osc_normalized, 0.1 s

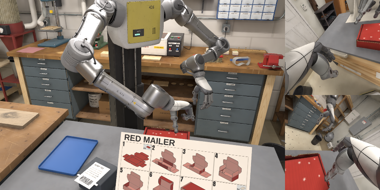R 590 -92 991, 18 23 -96, 0 97 23, 63, tips 9 -5 135, 16 102 137, 7 47 79, -11 44 71. L 461 128 965, -9 -18 -98, -99 -8 10, 39, tips 14 -23 134, 24 -78 136, 6 -78 135, -11 -79 132. Base. Camera 1245 -740 1568, -76 49 -43, 54 84 -1

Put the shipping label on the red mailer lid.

[-0.043, -0.081, 0.056, 0.010, -0.084, 0.083, -0.09, -0.004, 0.047, 0.008, 0.000, -0.048, 0.010, -0.001, 0.004, -0.011, 0.000, -0.001, -0.012, 0.000, 0.000, 0.000, 0.000, 0.000, 0.000, 0.25, 0.000, 0.000, 0.000, 0.000, 0.000, 0.000, 0.000, 0.000, 0.000, 0.000, 0.000, 0.000, 0.000, 0.000, 0.000]
